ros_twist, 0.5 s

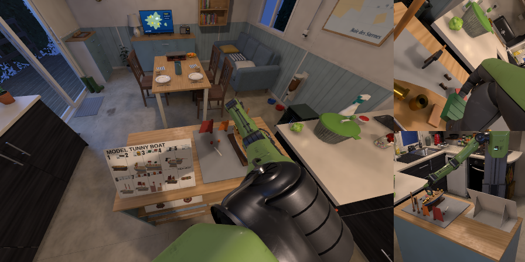R 366 -621 156, -26 12 -96, -49 -87 2, 24, tips 15 20 124, 15 72 125, 7 45 63, -10 43 56. Base. Head -37 49. Camera 114 -46 794, 53 -39 -75, -60 -80 0

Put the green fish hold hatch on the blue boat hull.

twist: {linear: {x: -0.001, y: -0.001, z: -0.001}, angular: {x: 0.00, y: 0.00, z: 0.00}}
gripper: {position: 0.009}
thumb: {thumb_x: 0.000, thumb_y: 0.000, thumb_z: 0.000}
index: {index_x: 0.000, index_y: 0.000, index_z: 0.000}
middle: {middle_x: 0.000, middle_y: 0.000, middle_z: 0.000}
ring: {ring_x: 0.000, ring_y: 0.000, ring_z: 0.000}
cmd_vel: {linear: {x: 0.000, y: 0.000}, angular: {z: -0.006}}
head: {pan: 0.00, tilt: 0.00}
